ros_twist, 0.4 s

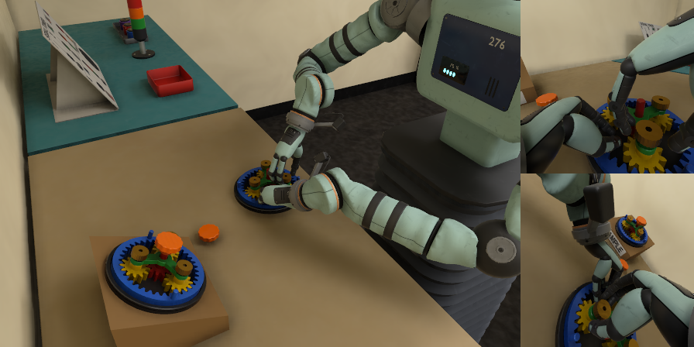R 382 -160 55, 1 0 -100, 94 35 1, 33, tips 12 17 104, 17 62 105, 3 61 105. L 426 -148 17, -24 -65 -72, -93 36 -1, 0, tips 14 -31 104, 13 -48 106, 5 -37 63. Base. Camera 765 490 620, -35 -72 -60, -90 44 0

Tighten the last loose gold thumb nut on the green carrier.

right_twist: {linear: {x: -0.002, y: 0.001, z: -0.004}, angular: {x: -0.01, y: 0.03, z: 1.18}}
right_gripper: {position: 0.035}
right_thumb: {thumb_x: 0.000, thumb_y: 0.000, thumb_z: 0.000}
right_index: {index_x: 0.001, index_y: -0.002, index_z: 0.001}
right_middle: {middle_x: 0.000, middle_y: 0.000, middle_z: 0.000}
left_twist: {linear: {x: -0.001, y: 0.001, z: 0.000}, angular: {x: 0.00, y: 0.00, z: 0.00}}
left_gripper: {position: 0.007}
left_thumb: {thumb_x: -0.001, thumb_y: 0.003, thumb_z: 0.000}
left_index: {index_x: 0.000, index_y: 0.000, index_z: 0.000}
left_middle: {middle_x: 0.000, middle_y: 0.000, middle_z: 0.000}
cmd_vel: {linear: {x: 0.000, y: 0.000}, angular: {z: 0.000}}
